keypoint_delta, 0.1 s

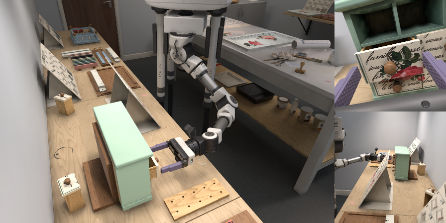R -34 587 581, -90 -2 -44, -44 0 90, 97. Base. Camera 718, 0 55 83, 100 0 0

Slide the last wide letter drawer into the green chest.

R500500500491500515507500484 B500500500
